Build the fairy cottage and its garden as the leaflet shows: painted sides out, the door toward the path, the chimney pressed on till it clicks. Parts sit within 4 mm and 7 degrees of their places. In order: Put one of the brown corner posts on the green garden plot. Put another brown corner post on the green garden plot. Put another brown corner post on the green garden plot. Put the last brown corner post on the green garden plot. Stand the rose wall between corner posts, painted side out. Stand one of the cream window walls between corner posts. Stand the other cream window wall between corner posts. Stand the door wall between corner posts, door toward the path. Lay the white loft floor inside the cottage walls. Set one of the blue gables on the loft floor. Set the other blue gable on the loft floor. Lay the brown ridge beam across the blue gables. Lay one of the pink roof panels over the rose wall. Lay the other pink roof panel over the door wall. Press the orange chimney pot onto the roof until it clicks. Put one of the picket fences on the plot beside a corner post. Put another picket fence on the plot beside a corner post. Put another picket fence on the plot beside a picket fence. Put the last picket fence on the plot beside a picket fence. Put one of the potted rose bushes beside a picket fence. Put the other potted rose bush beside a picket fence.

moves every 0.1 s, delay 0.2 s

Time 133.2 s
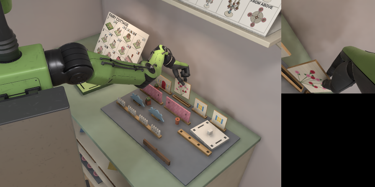C540 R559720541535583456578501563000t515538624i516554626m506545563r490542556e502663477

R475464514496497503500
R463472520496493505500
R456481523496490506500
R454487524497487507500
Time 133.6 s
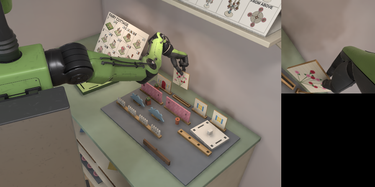C540 R554705544534581452578504562000t515538624i516554626m506545563r490542556e503659480

R454488524497486507500
R452489524498485507500
R452489523499485506500
R452488523499485506500
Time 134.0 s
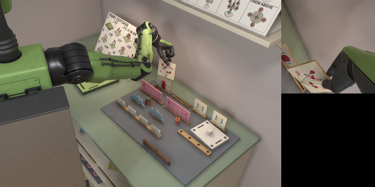C540 R535698554534582454565514574000t515538624i516554626m506545563r490542556e497660485

R452487522500484505500
R452486522500484505500
R452486520500483504500
R452486520501483504500
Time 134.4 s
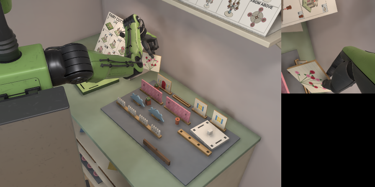C540 R515693564537584462545520587000t515538624i516554626m506545563r490542556e488661490

R451486520502483503500
R451485519502482503500
R451485518502482502500
R450485517503482502500
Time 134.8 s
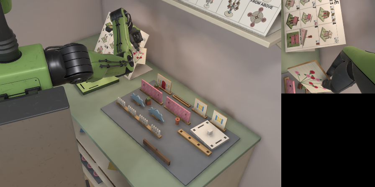C540 R495688573541587473521520596000t515538624i516554626m506545563r490542556e478662494

R450486516504482502500
R450487516504482502500
R450486515505482501500
R449486514505482501500
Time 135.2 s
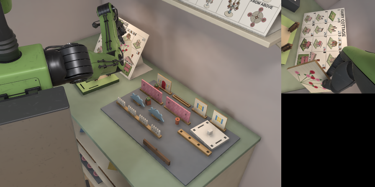C540 R474682581544589488494516598000t515538624i516554626m506545563r490542556e468663498

R449487513505483501500
R448487512506483501500
R448489510507483500500
R447490509507483500500
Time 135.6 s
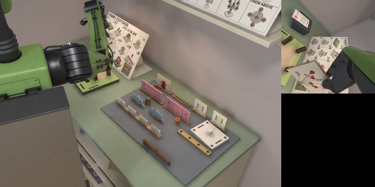C540 R453676588544590506469510594000t515538624i516554626m506545563r490542556e456662500

R449496508506484499500
R458511506504486499500
R469527504502490499500
R484535501500495500500t502512496i502487495r500501499
